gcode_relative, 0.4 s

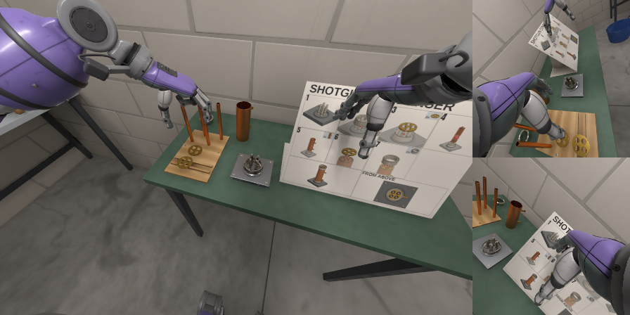R 486 -131 232, 0 0 -100, 96 26 0, 96, tips 15 -12 123, 21 106 124, 4 106 125, -13 107 122. L 459 243 199, 0 -1 -100, -56 83 -1, 78, tips 15 0 124, 24 -93 125, 6 -93 126, -10 -40 66. Head 17 50. Camera 172 23 449, 62 19 -76, 29 -96 0

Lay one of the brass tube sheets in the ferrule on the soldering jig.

T2 G91 G1 X50.9 Y36.3 Z-4.5 A0.2 B0.1 C-3.1 S78.2
